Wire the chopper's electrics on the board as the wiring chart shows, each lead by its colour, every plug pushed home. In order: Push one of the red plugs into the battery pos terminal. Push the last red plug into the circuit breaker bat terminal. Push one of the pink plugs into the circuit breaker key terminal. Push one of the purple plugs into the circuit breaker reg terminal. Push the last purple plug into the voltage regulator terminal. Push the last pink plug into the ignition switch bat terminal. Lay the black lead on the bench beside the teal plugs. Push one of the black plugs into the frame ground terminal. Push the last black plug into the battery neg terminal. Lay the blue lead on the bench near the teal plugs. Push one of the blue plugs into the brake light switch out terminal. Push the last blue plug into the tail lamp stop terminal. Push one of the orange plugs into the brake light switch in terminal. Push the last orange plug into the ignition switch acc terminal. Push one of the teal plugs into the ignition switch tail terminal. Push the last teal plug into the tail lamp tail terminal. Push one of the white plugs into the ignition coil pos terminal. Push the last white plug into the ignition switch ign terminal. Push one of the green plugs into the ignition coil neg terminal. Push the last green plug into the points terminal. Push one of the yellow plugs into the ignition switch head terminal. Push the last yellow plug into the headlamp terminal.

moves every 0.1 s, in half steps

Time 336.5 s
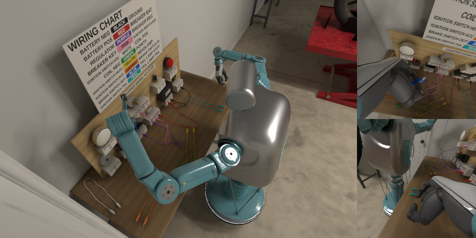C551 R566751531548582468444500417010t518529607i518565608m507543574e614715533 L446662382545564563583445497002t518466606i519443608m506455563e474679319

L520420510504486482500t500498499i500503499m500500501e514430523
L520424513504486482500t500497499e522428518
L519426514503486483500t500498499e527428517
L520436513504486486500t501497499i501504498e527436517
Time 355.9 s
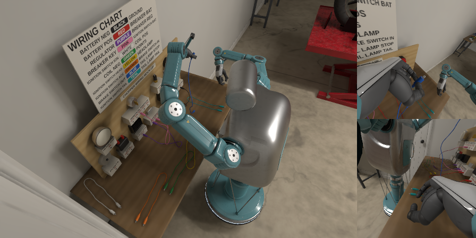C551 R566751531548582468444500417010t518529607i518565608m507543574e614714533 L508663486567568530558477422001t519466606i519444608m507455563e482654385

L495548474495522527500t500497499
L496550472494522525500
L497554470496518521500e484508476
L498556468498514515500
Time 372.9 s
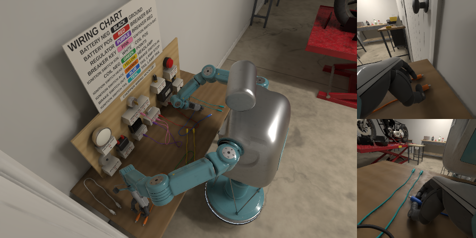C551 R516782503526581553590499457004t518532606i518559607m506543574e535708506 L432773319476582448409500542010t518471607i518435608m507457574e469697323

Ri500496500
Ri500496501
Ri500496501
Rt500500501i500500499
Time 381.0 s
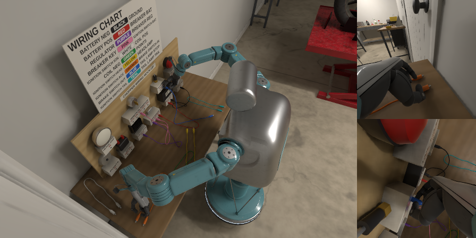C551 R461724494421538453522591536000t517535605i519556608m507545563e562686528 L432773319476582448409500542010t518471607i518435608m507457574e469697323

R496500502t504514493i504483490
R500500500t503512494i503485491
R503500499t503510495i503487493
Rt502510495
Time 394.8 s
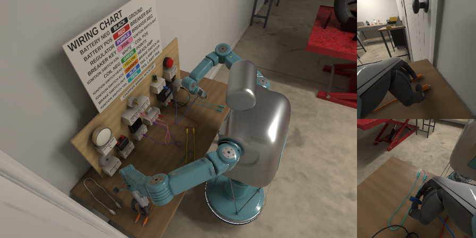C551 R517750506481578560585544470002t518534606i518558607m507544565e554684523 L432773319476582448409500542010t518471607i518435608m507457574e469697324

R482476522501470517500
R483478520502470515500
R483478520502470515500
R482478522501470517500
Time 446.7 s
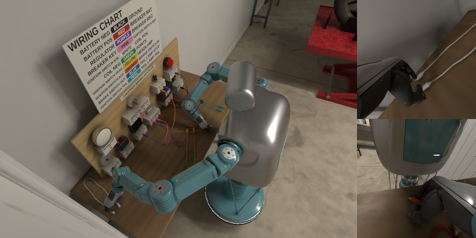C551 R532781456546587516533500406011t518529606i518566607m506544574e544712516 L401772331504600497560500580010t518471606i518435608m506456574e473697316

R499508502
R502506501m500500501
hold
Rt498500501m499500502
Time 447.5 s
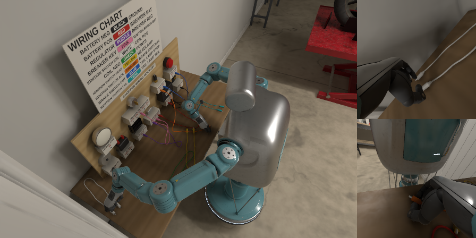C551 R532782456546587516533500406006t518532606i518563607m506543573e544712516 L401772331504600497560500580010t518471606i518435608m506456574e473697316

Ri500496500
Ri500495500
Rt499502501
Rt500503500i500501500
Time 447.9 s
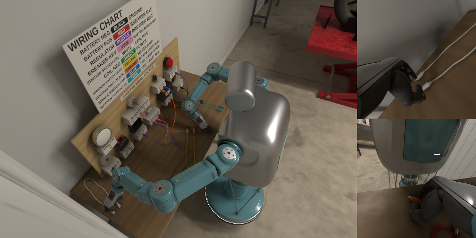C551 R532782456546587516533500406003t518533606i518559608m506543573e544712516 L401772331504600497560500580010t518471606i518435608m506456574e473697316

Rt499500499i500499499
Rt500502498i501496498m500500498
Rt500505497i501493497m500500497
Ri501494498m500500497
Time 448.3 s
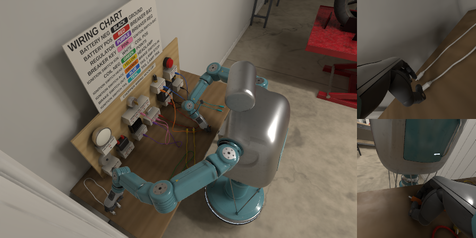C551 R532782456546587516533500406001t518534605i519558606m506543571e544712516 L401772331504600497560500580010t518471606i518435608m506456574e473697316

Rt500506498m500500497
R502500501m500500497
R502488501i501494498m500500497
R500470500500498500500t500506498m500500497
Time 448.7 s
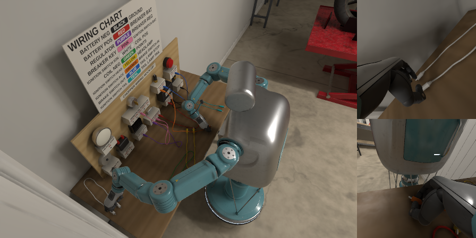C551 R532782456546587516533500406001t518535605i519558607m506544568e544712516 L401772331504600497560500580010t518471606i518435608m506456574e473697316

R499452497502490501500t500504499i500496499m500500497
R496442495505482503500t500502499i500498499m500500497
R490436494507474504500m500501498
R485436493507470504500i501497498
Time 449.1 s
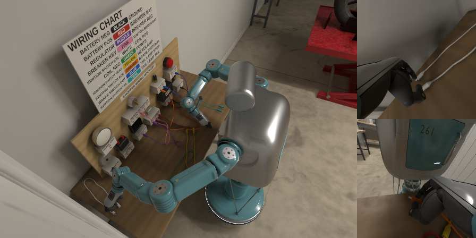C551 R531770456542588524544503410001t518535606i518558608m507544564e541704514 L401772331504600497560500580010t518471606i518435608m506456574e473697316

R479438492508468503500m500501500
R473442490510466504500m500500501e463454453
R470448488508466505500t500502500i500497499
R471452489507466504500
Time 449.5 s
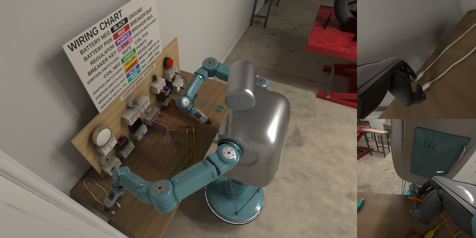C551 R525757454531587538564510424002t518534606i519558608m506544564e534695506 L401772331504600497560500580010t518471606i518435608m506456574e473696317

R473456490508468503500
R471458489508468505500t501503499
R473462490505468510500
R476466492502468513500
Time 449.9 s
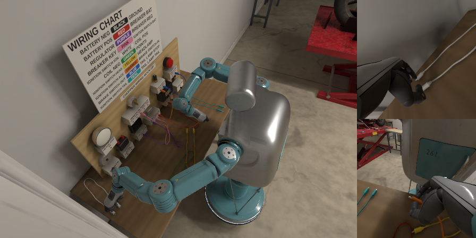C551 R520749453519586547578516440002t518534606i518558608m506544565e529689497 L401772331504600497560500580010t518471606i518435608m506456574e473696317

R481466493498470515500
R481466493498470515500
R479466492498470515500
R478468491498470515500
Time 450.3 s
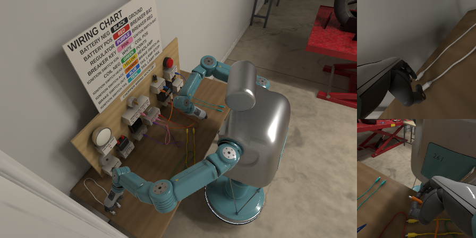C551 R514741451496588548589525461002t518534606i518558608m506544565e528682493 L401772331504600497560500580010t518471606i518435608m506456574e473696317

R478468491496470514500
R479468492496470514500
R480470490498470515500e507460488
R480472490498468515500e511450486
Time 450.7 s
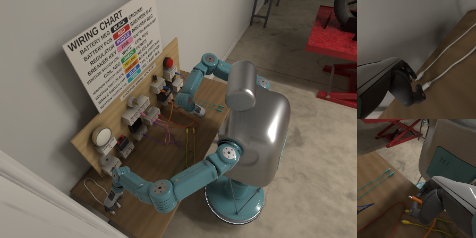C551 R509734449477587543592534480002t518534606i518558608m506544565e529676490 L401772331504600497560500580010t518471606i518435608m506456574e473696317

R480472490498468515500
R479472492497470517500
R476474492495470516500
R475476494496470514500
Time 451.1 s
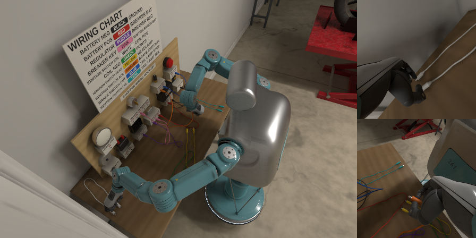C551 R503728447458585533590544500002t518534606i518558608m506544565e531670489 L401772331504600497560500580010t518471606i518435608m506456574e472696317

R475478494498470515500
R474478493498470515500
R472480492498470515500
R470482491497470517500
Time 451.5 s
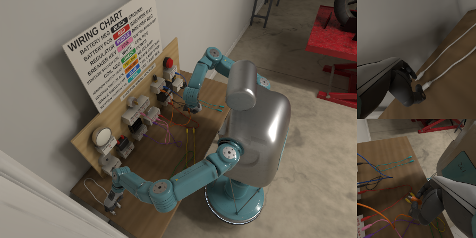C551 R497724445443580520582554519002t518534606i518558608m506544565e532667490 L401772331504600497560500580010t518471606i518435608m506456574e472696317

R469482490497470517500
R468484492498470515500
R466486493498470515500
R464488494496468514500
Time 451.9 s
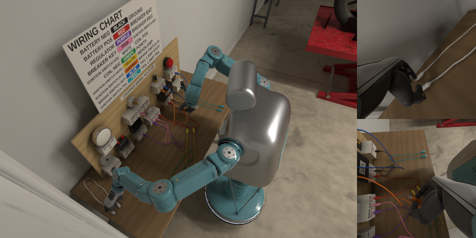C551 R490720442432573505570563534002t518534606i518558608m506544565e533667491 L401772331504600497560500580010t518471606i518435608m506456574e472696317

R463492496496468514500
R462496497497470517500
R459498498497470517500
R453502499493472515500
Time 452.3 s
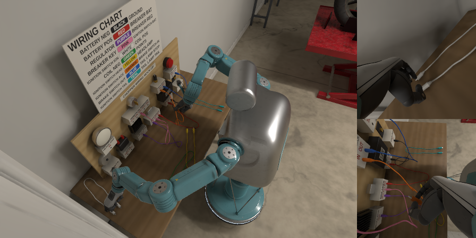C551 R481718441425565486553571547002t518534606i518558608m506544565e534669495 L401772331504600497560500580010t518471606i518435608m506456574e472696317

R443506500486474515500
R434512499482476514500
R425516500479478515500t500504499i501495498
R416520502477478514500i501495497m500500499
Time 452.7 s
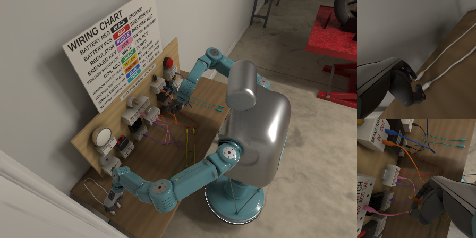C551 R467720440423554466536581546002t518534606i518558608m506544565e534676500 L401772331504600497560500580010t518471606i518435608m506456574e472696317

R414522510477478514500t500505498i501494497
R414520517477478514500t501506497m500501499
R420512526481484512500t501507497i501494497m500501499
R431506528488490509500i501493497
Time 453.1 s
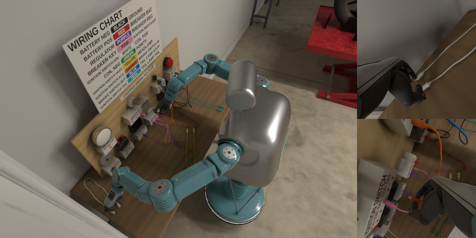C551 R449723442426541447523590537002t518535606i518557607m506545563e533688503 L401772331504600497560500580010t518471606i518435608m506456574e472696317

R449502525
R465500518497498501500
R482498510t501506497i501495497
R493500503t501503498i501497498
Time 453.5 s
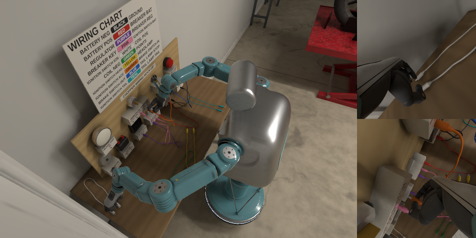C551 R441724446427538444520591535002t518535606i518557608m506545563e531690501 L401772331504600497560500580010t518471606i518435608m506456574e472696317

Rt500503499
Rm500499501
hold
R497500501t501505498
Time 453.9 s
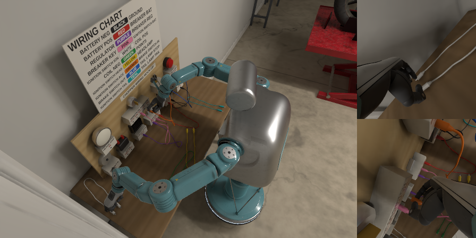C551 R441724446426538444520591535002t518534607i519557608m506545564e531690501 L401772331504600497560500580010t518471606i518435608m506456574e472696317

R493498500499498497500i500496498
R490498501498496496500m500501499
R490500501498496496500
R492502502498498496500
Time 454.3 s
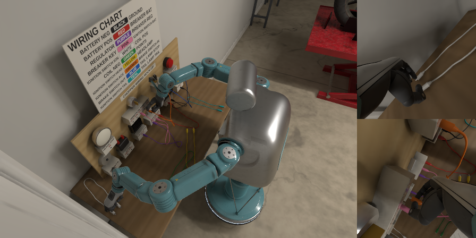C551 R439723446428539442521591535002t518534606i518557607m506545563e530690499 L401772331504600497560500580010t518471606i518435608m506456574e472696317

R492500502498498496500
R492500502
R491500504
R490500505
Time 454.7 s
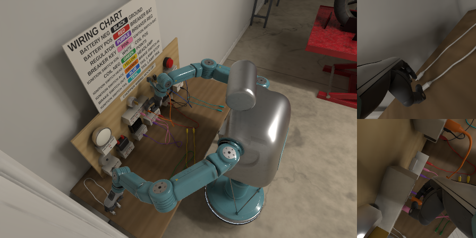C551 R438724447430539441523591534002t518534606i518557607m506545563e529691497 L401772331504600497560500580010t518471606i518435608m506456574e472696317

R491500506
hold
Rt501505498i501495498
Rt501507497i501494497
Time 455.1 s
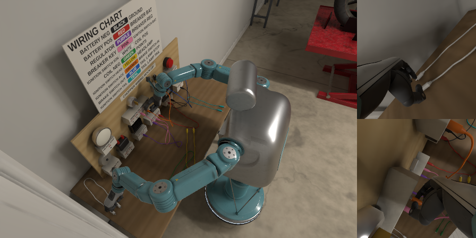C551 R437724447430539441523591534002t518534606i518558608m506545563e529691497 L401772331504600497560500580010t518471606i518435608m506456574e473696317

Rt502508496i502493496
Ri501492496
Rt502509496i501491496
R496500502t502510495i502490495
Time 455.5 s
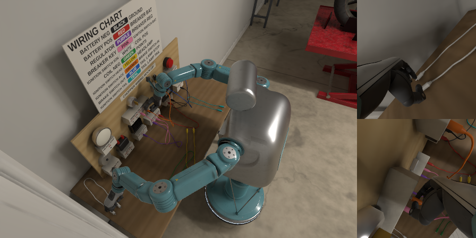C551 R437724447430539441523591534001t518535606i518557607m506545563e529691497 L401772331504600497560500580010t518471606i518435608m506456574e472696317

R495500504t503516491i503485491
R492500505t503520488i504482488
R490500505
R489500507i504481487
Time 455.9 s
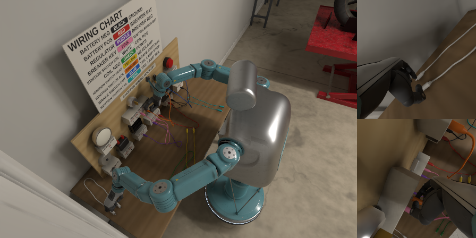C551 R436724447430539441523591534000t517537605i519557607m506545563e529691496 L401772331504600497560500580010t518471606i518435608m506456574e473696317

R488498509
R485498509t505518490
R484498511
R483496513
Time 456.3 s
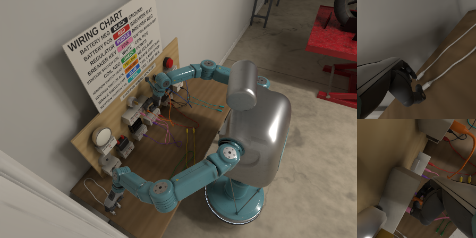C551 R436724447430540441523591534000t516537604i518557607m506545563e528691495 L402772331504600497560500580010t518471606i518435608m506456574e473696317

R483498516
R484498514
Rt504518490i504481488
hold
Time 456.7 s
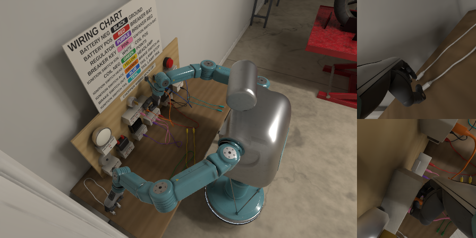C551 R435723448430540441523591534000t516537604i518557607m506545563e528691495 L402772331504600497560500580010t518471606i518435608m506456574e472696317

hold
R493500507t504515492i504484490
R498500503t503513494i503485492
R502502501t503511495i503487493
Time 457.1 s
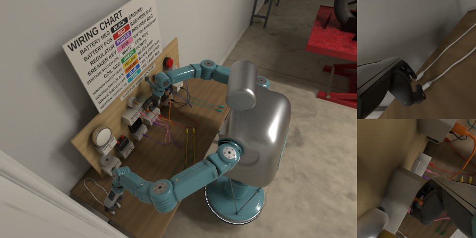C551 R435723448429539441523591534000t516537605i518557608m506545563e528691495 L401772331504600497560500580010t518471606i518435608m506456574e472696317

R504502500i503488493
R506502499t502510495i502488493
Rt501509496i502490495
Rt501510495i502489494
Ri502490494
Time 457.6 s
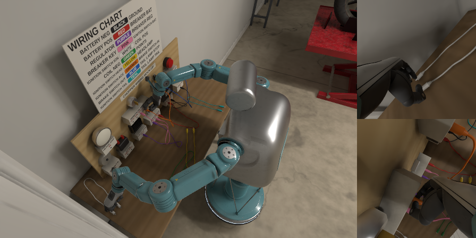C551 R436723448429539441523591534000t517536605i518557608m506545563e529691496 L401772331504600497560500580010t518471606i518435608m506456574e472696317

R500500500
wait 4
R500500500
hold
hold
hold
Rt500506498i501494497
Rt500501500i500499500
Rt500499500i500501500
Rt500499500
Rt500498500i500502499
Rt500497501i500502499
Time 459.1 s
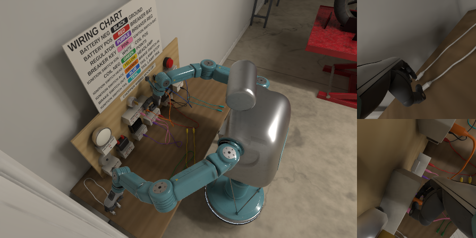C551 R436723448430539441523591534003t517534606i518560608m506545563e529691496 L401772331504600497560500580010t518471606i518435608m506456574e472696317

Rt500494501i499506499m500499503
Ri499505500m500500506
Rt501499500i500503500m500500506
Rm500500506
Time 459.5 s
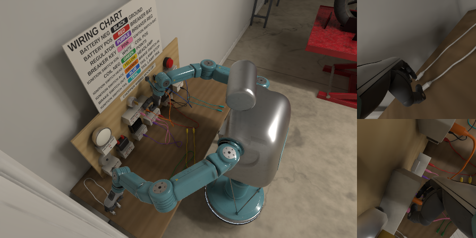C551 R436723448430539441523591534011t517528607i518565608m506545567e529691496 L401772331504600497560500580010t518471606i518435608m506456574e472696317

R506498501m500499505
R520494505m500499504
R536488511
R552484516503504499500
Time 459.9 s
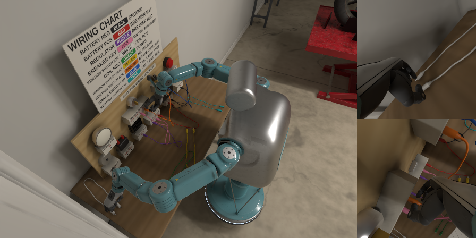C551 R440722449429539441523591534009t518530606i518565608m506544574e531690500 L401772331504600497560500580010t518471606i518435608m506456574e472696317

R565482517507510497500
R574484518511520493500
R582488516514526490500
R586492513516528489500
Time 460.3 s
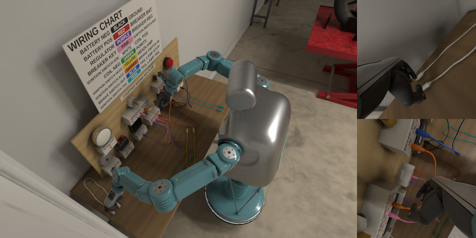C551 R455719453424546454531588537009t518530606i518565608m506544574e538684509 L401772331504600497560500580010t518471606i518435608m506456574e472696317

R587492512517530487500
R582492511517530487500
R580494512517530487500
R576494510517530487500
